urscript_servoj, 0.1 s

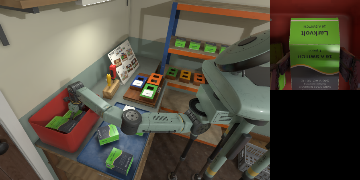R joints -16 97 87 52 89 87 -19, 929 -129 33, 17 -5 -98, -30 -95 0, 94. Torso joints 619. Base. Camera 588 548 788, -3 -80 -60, -100 -1 6
servoj([-0.2870, 1.6928, 1.5229, 0.9144, 1.5613, 1.5160, -0.3237])
rq_move(55)
set_torso([0.619])
set_base([0.000, 0.000, 0.0000])

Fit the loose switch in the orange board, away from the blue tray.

servoj([-0.2794, 1.7398, 1.5021, 0.8939, 1.5390, 1.5573, -0.3145])
